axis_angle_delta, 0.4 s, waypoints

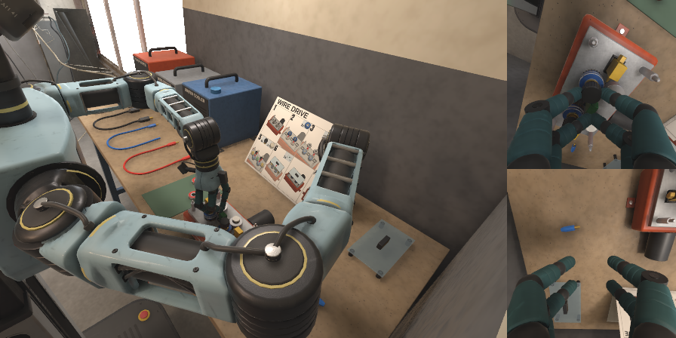R 498 -364 1001, 0 1 -100, -3 100 1, 40, tips 19 -28 131, 19 28 131, -19 28 131, -19 -28 131. L 374 -114 943, 6 -12 -99, 89 45 0, 18, tips 18 17 130, 19 -17 131, -19 -5 126, -19 5 126. Base. Camera 92 -562 1456, 55 60 -58, 76 -65 6

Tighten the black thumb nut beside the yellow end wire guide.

right position: 0.0 0.0 0.0; thumb: 0.0 0.0 0.0; index: 0.0 0.0 0.0; middle: 0.0 0.0 0.0; ring: 0.0 0.0 0.0
left position: -0.7 -0.1 0.0; rotation: -0.01 0.00 -1.00 23.4; gripper: 0.3; thumb: 0.0 -2.6 -1.3; index: 0.0 3.8 -2.3; middle: 0.0 2.4 -1.6; ring: 0.0 -2.4 -1.6
base: 0.0 0.0 0.0
